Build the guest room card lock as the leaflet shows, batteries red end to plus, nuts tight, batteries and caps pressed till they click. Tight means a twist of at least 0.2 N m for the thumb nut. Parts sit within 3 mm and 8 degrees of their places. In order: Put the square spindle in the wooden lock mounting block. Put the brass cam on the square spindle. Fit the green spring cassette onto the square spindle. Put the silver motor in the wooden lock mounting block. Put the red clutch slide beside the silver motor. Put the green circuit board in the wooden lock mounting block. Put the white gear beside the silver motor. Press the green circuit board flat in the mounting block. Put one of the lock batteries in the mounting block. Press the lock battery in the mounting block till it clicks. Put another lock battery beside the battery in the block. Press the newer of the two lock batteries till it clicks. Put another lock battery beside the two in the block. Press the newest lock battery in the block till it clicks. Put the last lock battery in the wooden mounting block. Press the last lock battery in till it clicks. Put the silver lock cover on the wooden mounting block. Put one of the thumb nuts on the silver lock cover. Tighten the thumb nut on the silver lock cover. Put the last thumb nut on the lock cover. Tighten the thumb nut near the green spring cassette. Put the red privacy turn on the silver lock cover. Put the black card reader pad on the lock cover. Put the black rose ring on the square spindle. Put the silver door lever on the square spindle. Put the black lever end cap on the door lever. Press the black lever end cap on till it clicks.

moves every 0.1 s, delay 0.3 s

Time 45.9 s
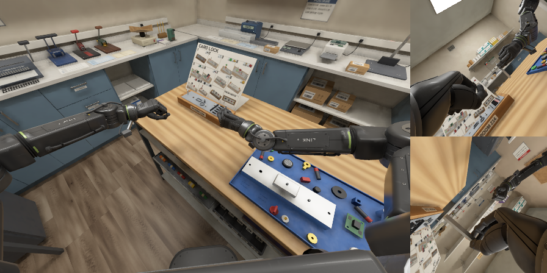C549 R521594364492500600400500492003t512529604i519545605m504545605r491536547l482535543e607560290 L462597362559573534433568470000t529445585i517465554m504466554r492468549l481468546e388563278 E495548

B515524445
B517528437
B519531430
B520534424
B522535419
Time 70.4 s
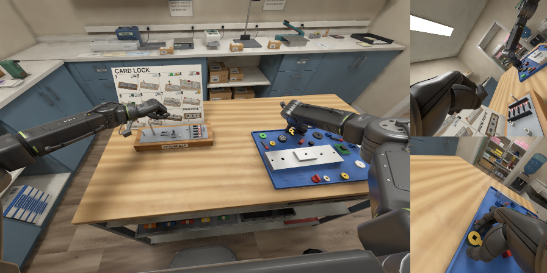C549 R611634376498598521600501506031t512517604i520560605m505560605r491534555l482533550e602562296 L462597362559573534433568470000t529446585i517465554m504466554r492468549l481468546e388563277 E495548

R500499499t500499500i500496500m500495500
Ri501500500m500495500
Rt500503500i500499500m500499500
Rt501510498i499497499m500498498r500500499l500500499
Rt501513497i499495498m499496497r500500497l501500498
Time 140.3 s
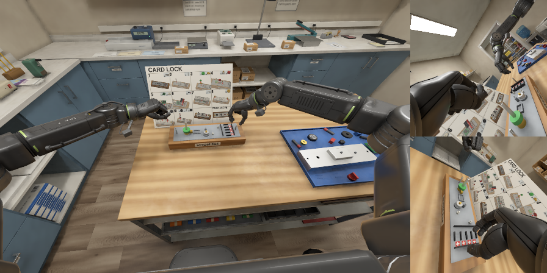C549 R534606364500600500418500558025t513520605i520557606m505558606r492534555l482533550e600554295 L463596362559573534433568470000t529446585i517465554m504466554r492468549l481468546e386563277 E495548

B501435501
B501440501
B501447501
B500455501
B500465500
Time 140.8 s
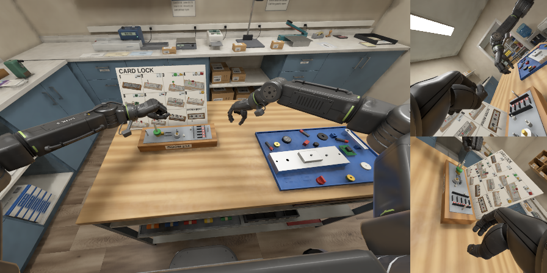C549 R534606364499600500418499558025t513520605i520557606m505558606r492534555l482533550e598554295 L462596362559573534433568470000t529446585i517465554m504466554r492468549l481468546e384563277 E495548

B500476500
B501488500
hold
hold
hold
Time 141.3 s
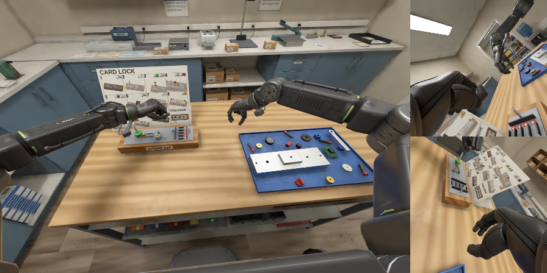C549 R533606364499600500418499558025t513520605i520557606m505558606r492534555l482533550e600554295 L461596362559573534433568470000t529446585i517465554m504466554r492468549l481468546e386563277 E495548

hold
hold
hold
hold
hold
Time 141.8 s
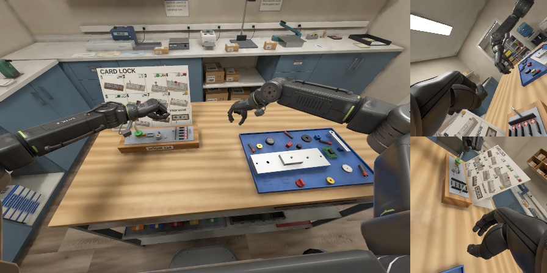C549 R534606364500600500418500558025t513520605i520557606m505558606r492534555l482533550e602554295 L462596362559573534433568470000t529446585i517465554m504466554r492468549l481468546e388563277 E495548

hold
hold
hold
R518503496500502500500
R535506494500505500500
R550510491500507500500
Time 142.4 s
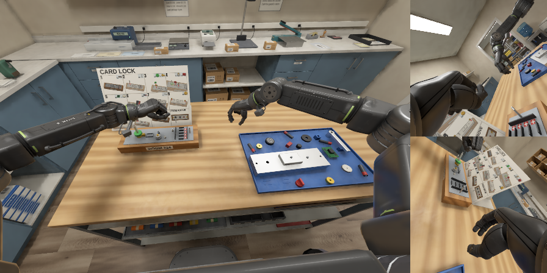C549 R534606364500600500418500558025t513520605i520557606m505558606r492534555l482533550e602554295 L462596362559573534433568470000t529446585i517465554m504466554r492468549l481468546e388563277 E495548

R556511490500507500500
R558513489500507500500
R559515489500507500500
R558516491500507500500e520503473
R557516492500507499500
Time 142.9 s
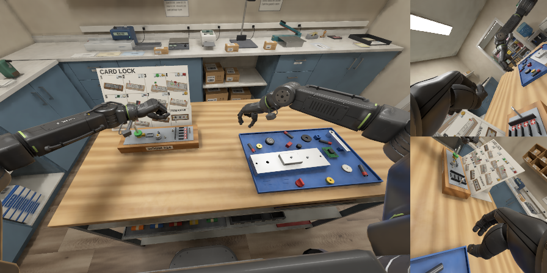C549 R544608362499600500421499562025t513520605i520557606m505558606r492534555l482533550e609556288 L462596362559573534433568470000t529446585i517465554m504466554r492468549l481468546e388563277 E495548

R556514492500508499500
R556513490499508499500
R556513489499508500500
R555512489500507500500
R550511490500506500500
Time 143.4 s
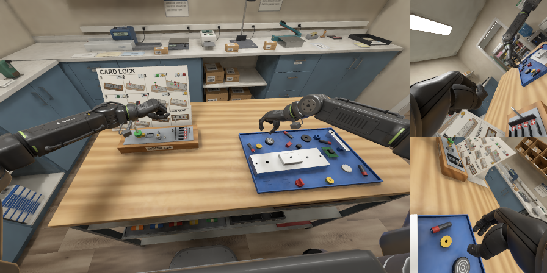C549 R570615359499600500429499570025t513520605i520557606m505558606r492534555l482533550e618558277 L462597362559573534433568470000t529446585i517465554m504466554r492468549l481468546e388563277 E495548

R543508492500505499500
R534506494500504499500
R525505496500504499500
R517504497
R511502497500502500500
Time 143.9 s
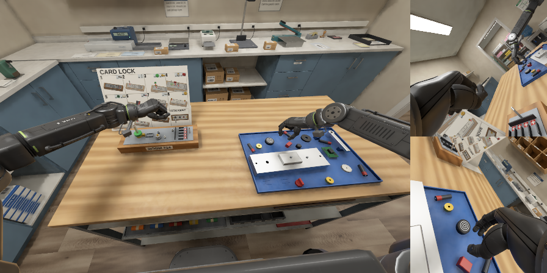C549 R591621355499600500436500576025t513520605i520557606m505558606r492534555l482533550e622559268 L462596362559573534433568470000t529446585i517465554m504466554r492468549l481468546e388563277 E495548

hold
R502500498
hold
hold
hold
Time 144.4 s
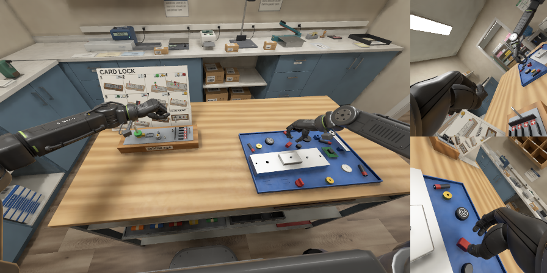C549 R599622354499600500439500579025t513520605i520557606m505558606r492534555l482533550e623559265 L462597362559573534433568470000t529446585i517465554m504466554r492468549l481468546e388563277 E495548

R499504499
R500509499
R500513500
R499514500
R499514501500500499500
R499513501
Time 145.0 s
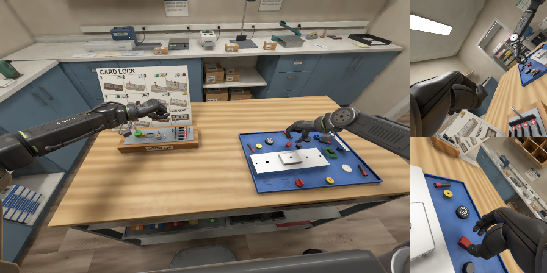C549 R599624354500600500439500579025t513520605i520557606m505558606r492534555l482533550e623560266 L462597362559573534433568470000t529446585i517465554m504466554r492468549l481468546e388563277 E495548

R499511501
R500508500
R499507499
R499506499
R499506499
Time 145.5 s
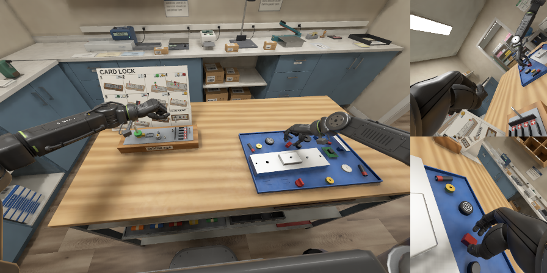C549 R599629355500600499439501579025t513520605i520557606m505558606r492534555l482533550e622562268 L462597362559573534433568470000t529446585i517465554m504466554r492468549l481468546e388563277 E495548

R500505499
R500504499
hold
hold
hold
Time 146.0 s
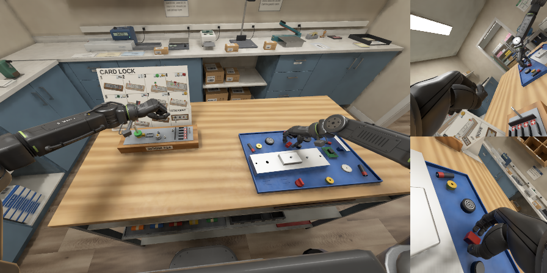C549 R599633355500600500439501579025t513520605i520557606m505558606r492534555l482533550e622563268 L462597362559573534433568470000t529446585i517465554m504466554r492468549l481468546e388563277 E495548

hold
Rt500507500i500494500m500494500
hold
Rt500507500i500494500m500494500
Rt500506500i499494500m500494500
Rt500503499i499498499m500498499
Rt500508497i499496498m500497498
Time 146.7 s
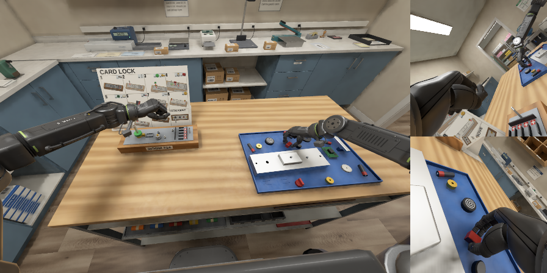C549 R600633355500600500439501579016t513525605i520553606m505554606r492534555l482533550e621563269 L462597362559573534433568470000t529446585i517465554m504466554r492468549l481468546e388563277 E495548

Rt501513496i499495498m500495497r500500498l501500498
Rt501514495i499494498m499494497
Rr500500497
Ri499493498l500500498
Rr500500498
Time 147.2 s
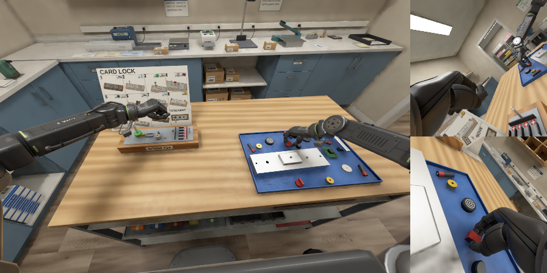C549 R600633355500600500439501579012t512527605i520551605m506552605r492534554l482533549e621563269 L462597362559573534433568470000t529446585i517465554m504466554r492468549l481468546e388563277 E495548

hold
Rr500500498l500501498
hold
R499498499
R499495499r500501498l500501498
R499491499
R499488499
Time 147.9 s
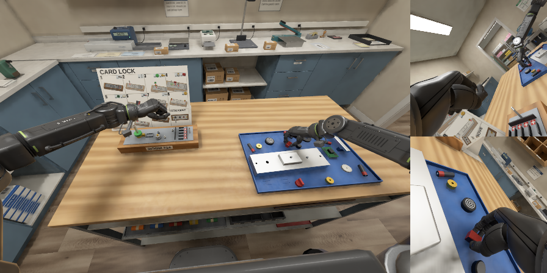C549 R600633355500600500439501579012t512527604i520551606m505552605r492534550l482534545e621563269 L462597362559573534433568470000t529446585i517465554m504466554r492468549l481468546e388563277 E495548

R498486499e501493500
R495479500m500494498r500501499
R491472502
R488466502
R485466502
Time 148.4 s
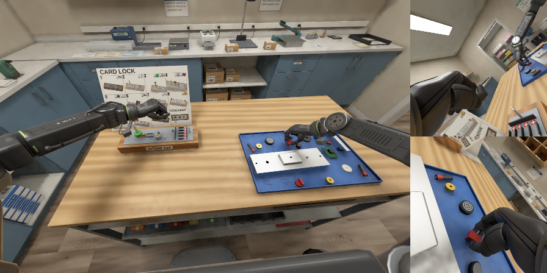C549 R599629355500600500439501579012t512527604i520551606m505552605r492535548l482535543e622561268 L462596362559573534433568470000t529446585i517465554m504466554r492468549l481468546e388563277 E495548

R473472503500504500500
R459481505500508500500
R446488507500511500500
R440492508500512501500
R439492508500512501500
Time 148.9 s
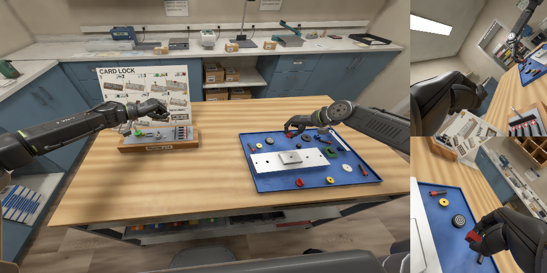C549 R593617356501600500440501580012t512528604i520551606m505552606r492535548l482535543e622558267 L462596362559573534433568470000t529446585i517465554m504466554r492468549l481468546e388563277 E495548

R440492506500512501500e485494528
R441493505500513500500
R441493505501513500500
R442492505501513500500
R442491506501513501500
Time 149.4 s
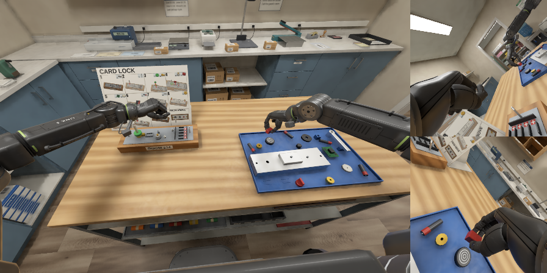C549 R570614360500600499454501589011t512528604i520551606m505552606r492535548l482535543e619557275 L462596362559573534433568470000t529446585i517465554m504466554r492468549l481468546e388563277 E495548

R442491506500513501500
R441491505500513500500
R439491505500513500500e460497538
R440492504501512500500e456496537
R446493504501511500500
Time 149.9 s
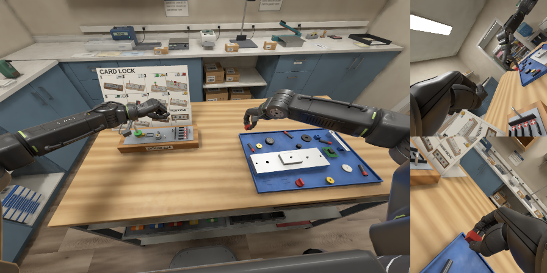C549 R546611362500600499471501596011t512528604i520551606m505552606r492535548l482535543e610555288 L462596362559573534433568470000t529446585i517465554m504466554r492468549l481468546e388563277 E495548

R454495504501510500500
R465496503500508500500
R476497502500506500500
R485497501
R491497500501502500500
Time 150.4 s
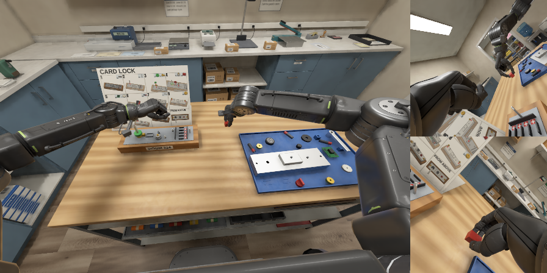C549 R524609365500600499487501599011t512528604i520551606m505552606r492535548l482535543e594554302 L462596362559573534433568470000t529446585i517465554m504466554r492468549l481468546e388563277 E495548

R495498499
hold
hold
hold
hold
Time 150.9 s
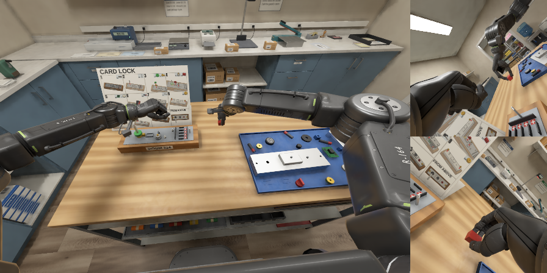C549 R518608365500600500491500600011t512528604i520551606m505552606r492535548l482535543e587554306 L462596362559573534433568470000t529446585i517465554m504466554r492468549l481468546e388563277 E495548

hold
hold
R502500499
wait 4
R500499499 B500502500
Rt501512496i499492497r500501499 B500509500
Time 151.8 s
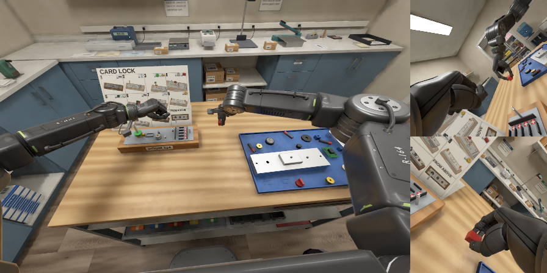C549 R519608365500600500491500600011t512528604i520551606m505552606r492535548l482535543e587555306 L462596362559573534433568470000t529446585i517465554m504466554r492468549l481468546e388563277 E495548

B500520499
B500531499
B499541499
B499550499
B499557498
B500561498
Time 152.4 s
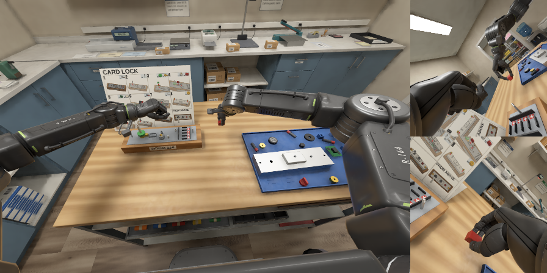C549 R518609365500600500491500600011t512527604i520550605m505552605r492536547l482535543e583555305 L461596362559573534433568470000t529446585i517465554m504466554r492468549l481468546e384563277 E495548

B499564498
B499566499
B499566499
Rt503512497i498494498m500494497 B500563498
B500559498
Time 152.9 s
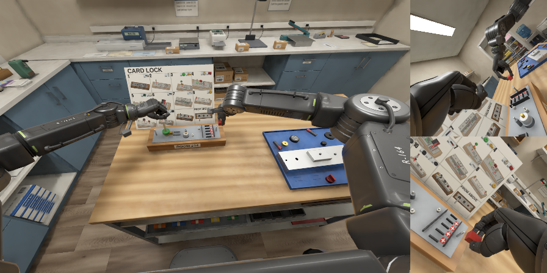C549 R519608366500600500491500600011t512527604i520550605m505552605r492536547l482535543e587555306 L462596362559573534433568470000t529446585i517465554m504466554r492468549l481468546e388563277 E495548

B500553499
B499545499
Rt501513496m500495498 B499535499
B500525499
B500514500
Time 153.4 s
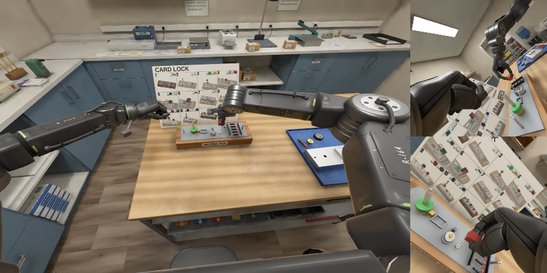C549 R519608366501600500491500600012t513527605i519551605m505551605r492536547l482535543e588555306 L462596362560573534433568470000t529446585i517465554m504466554r492468549l481468546e389563277 E495548

hold
hold
hold
hold
hold
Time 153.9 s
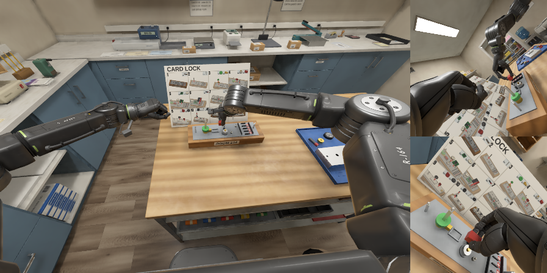C549 R519608366501600500492500600012t513527605i519551605m506551605r492536547l482535543e589555305 L463596362559573534433568470000t529446585i517465554m504466554r492468549l481468546e389563277 E495548

hold
hold
hold
R498503501
R495507503499500501500
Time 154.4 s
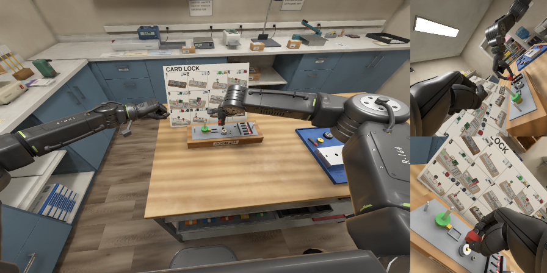C549 R519608366500600500491500600012t513527605i519551605m506551605r492536547l482535543e587554306 L462596362559573534433568470000t529446585i517465554m504466554r492468549l481468546e388563277 E495548

R492510504
R491512504499500501500
R491511504499499501500
R491511504
R491511505499500502500
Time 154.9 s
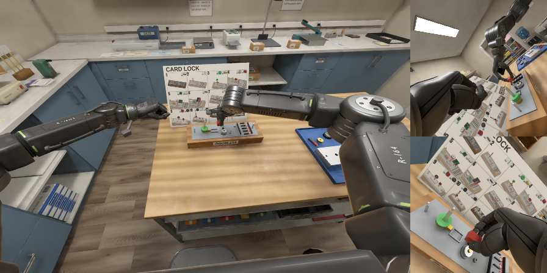C549 R517610367500600499492501600012t513527605i519551605m506551605r492536547l482535543e586556306 L462596362559573534433568470000t529446585i517465554m504466554r492468549l481468546e388563277 E495548

R491512504
R493510503
R497508501
R499507500t500513496i500494498m499496499
R501507499
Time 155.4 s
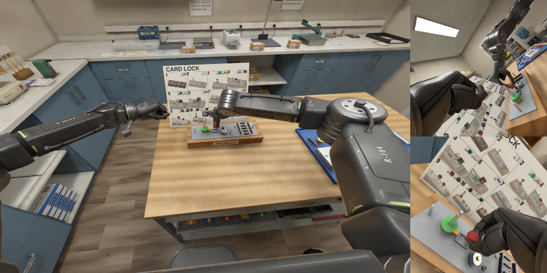C549 R513615369498600497491503600012t513527605i519551605m506551605r492536547l482535543e582559308 L462596362559573534433568470000t529446585i517465554m504466554r492468549l481468546e388563277 E495548

R502507499
R502507499
R501507499
R501506499t502513496m500494497
hold
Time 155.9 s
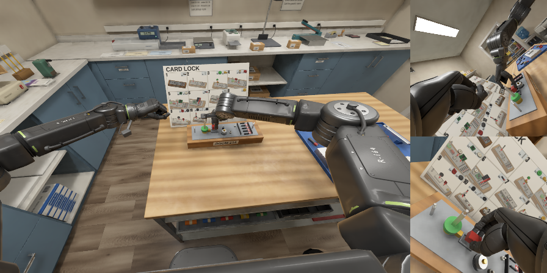C549 R512618369498600497491503600012t512527605i520551605m505552606r492536547l482535543e580561308 L462596362559573534433568470000t529446585i517465554m504466554r492468549l481468546e388563277 E495548

hold
hold
hold
R500500498500501500500
R499500498501502499500
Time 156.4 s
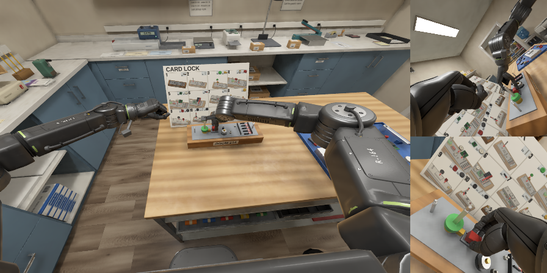C549 R513621369498600497491503600012t512527605i521550605m505551605r492536547l482535543e580562308 L462596362559573534433568470000t529446585i517465554m504466554r492468549l481468546e388563277 E495548

R498500498501503498500
R498500499501503498500
R498500499500503499500
hold
R499501499
R500501499
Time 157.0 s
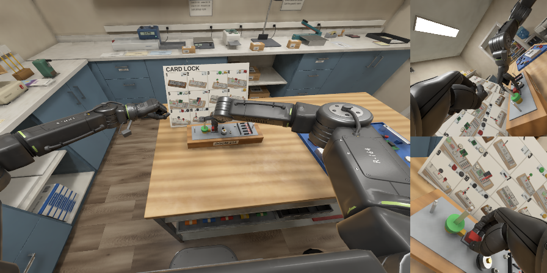C549 R512621369499600498494502600012t512527605i521550605m505551605r492536547l482535543e579562309 L462596362559573534433568470000t529446585i517465554m504466554r492468549l481468546e388563277 E495548

R500502499
hold
hold
hold
R501500499
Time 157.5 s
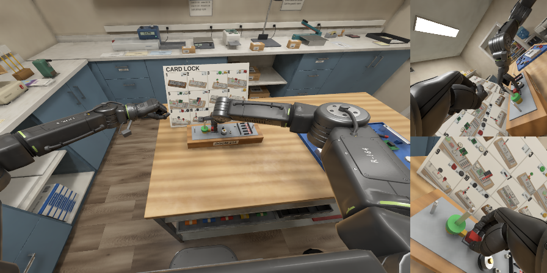C549 R511622369499600498496502600011t512527605i521550605m505551605r492536547l482535543e578562309 L462596362559573534433568470000t529446585i517465554m504466554r492468549l481468546e388563277 E495548

Rt503513496m500495498
R501499499
R502499499
hold
R502500499
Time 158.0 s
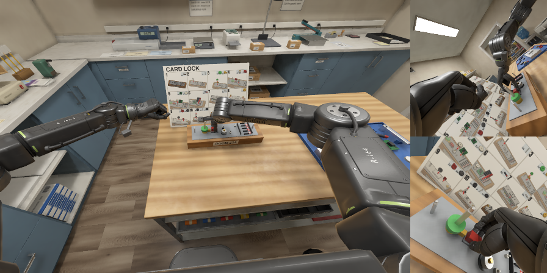C549 R512622369499600498496502600011t512527605i521550605m505551605r492536547l482535543e578562309 L462596362559573534433568470000t529446585i517465554m504466554r492468549l481468546e388563277 E495548

hold
hold
hold
hold
R501499499
